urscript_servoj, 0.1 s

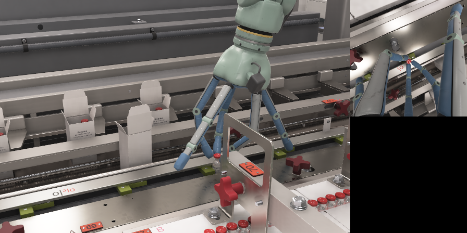R joints 5 25 -1 14 19 16 -29, 619 44 31, 8 22 -97, 96 23 13, 15, tips 0 -12 192, 135 -44 169, 8 12 191, -8 11 191, -138 -45 166. Torso joints 330. Camera 2 407 381, 85 -38 -36, -41 -91 -1
servoj([0.0824, 0.4412, -0.0166, 0.2376, 0.3246, 0.2749, -0.5140])
rq_move(235)
set_thumb([0.000, -0.012, 0.192])
set_index([0.135, -0.044, 0.169])
set_middle([0.008, 0.012, 0.191])
set_ring([-0.008, 0.011, 0.191])
set_little([-0.138, -0.045, 0.166])
set_torso([0.330])

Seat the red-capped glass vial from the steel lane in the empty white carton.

rq_move(255)
set_thumb([0.000, -0.010, 0.192])
set_index([0.139, -0.045, 0.165])
set_middle([0.005, 0.007, 0.192])
set_ring([-0.005, 0.007, 0.192])
set_little([-0.137, -0.045, 0.166])
